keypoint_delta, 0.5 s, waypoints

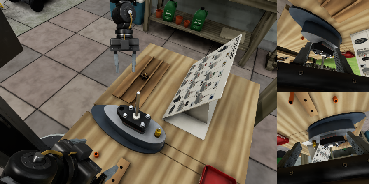R -88 477 160, 35 81 47, -80 0 60, 110. L -27 489 514, 6 78 -63, 100 0 9, 54. Base. Camera 1468, 4 77 63, 100 -5 0

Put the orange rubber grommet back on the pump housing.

R496509514471508502526504477 L499500499502500501502499500 B500500500
